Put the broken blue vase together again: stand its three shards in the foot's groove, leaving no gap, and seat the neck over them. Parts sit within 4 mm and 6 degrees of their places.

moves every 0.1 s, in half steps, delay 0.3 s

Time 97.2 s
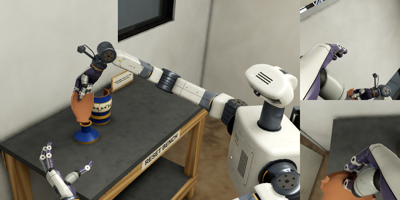C529 R434679570480576438440541569002t514536624i524551625m506555625r490543556l478542551e529674603 L446673466525462589591541493096t516522617i521384618m504383619r487383616l472386595e536716427

R480510611526498507500 L503500497
R481518613527498508500 L504500499
R481522613529498508500 L504502499
R480520611529498508500
R479516608529496508500 L502500499e503502490
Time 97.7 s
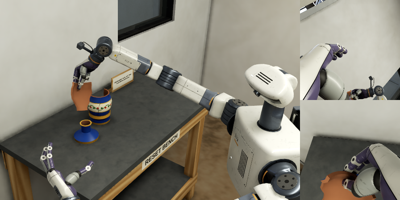C529 R428682599478587456436521574002t515536624i524551625m506554625r490543556l478542551e530671604 L447673465525462589591541493096t516522617i521384618m504383619r487383616l472386595e537717427

R479518608531496507500 L504498499
R483524608532498509500 L506500498
R491532605534498510500 L506502500
R497538600536496509500 L506502500
R506546601536496509500
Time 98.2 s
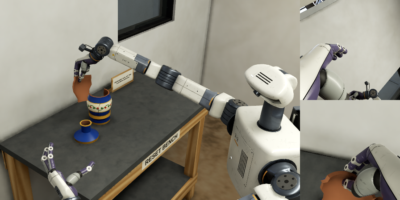C529 R423687629474594478433498574002t515536624i524551625m506554625r490543556l478542551e528669601 L448673465525462589591541493096t516522617i521384618m504383619r487383616l472386595e537718425

R514550598536496509500 L504502499
R521552584525498507500 L504502499
R525548561512498504500 L504500500
R523540540
R518526523 L502500499
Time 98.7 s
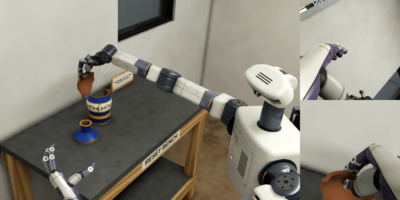C529 R423698656467594506431472567002t515536624i524552625m506554625r490543556l478542551e531675606 L449674464525462589591541493096t516522617i521384618m504383619r487383616l472386595e538720424

R510512509
hold
hold
Rt504515495i498491496m500495497
hold
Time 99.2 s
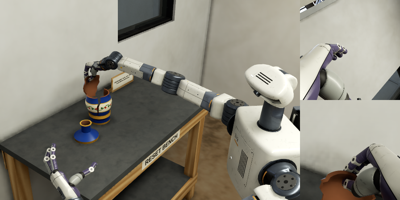C529 R428706666466593511431467565002t515536624i524552625m506554625r490543556l478542551e536681612 L450674465525462589591541493096t516522617i521384618m504383619r487383616l472386595e539720424

R506506493496508500500
R518516480489520500500
R526526472489522500500
R524530473 L502500499
R516528481
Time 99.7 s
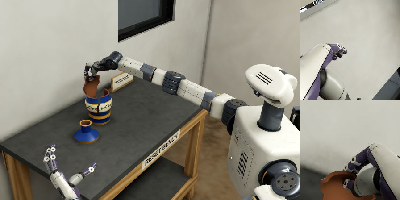C529 R428707666466593511432468566002t515536624i524551625m506554625r490543556l478542551e537681613 L449674464525462589591541493096t516522617i521384618m504383619r487383616l472386595e539720424

R510526487
R506518493
hold
hold
hold
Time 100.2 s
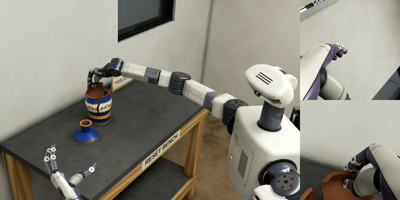C529 R433714660467594510439471574002t515536624i524551625m506554625r490543556l478542551e545685620 L450674464525462589591541493096t516522617i521384618m504383619r487383616l472386595e539721424

hold
R503500501499500498500
R504500500t504515495i497490496m500496498
R504502500
R502504499
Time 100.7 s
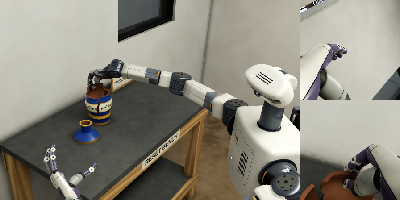C529 R433715660467594509439471574002t515536624i524551625m506554625r490543556l478542551e545685620 L450674464525462589591541493096t516522617i521384618m504383619r487383616l472386595e539721424

hold
hold
hold
R502500499498502501500
R499500498498504501500
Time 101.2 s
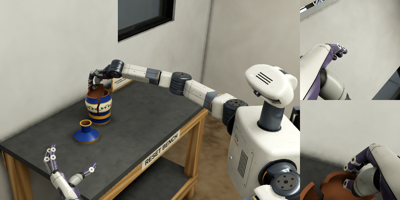C529 R434715660468594509439472574002t515536624i525551625m506555625r490543556l478542551e546685620 L450674464525462589591541493096t516522617i521384618m504383619r487383616l472386595e539721424

R499502498500502500500
R497504499
R499508498500498500500
R499508498
R500508500
R501506502
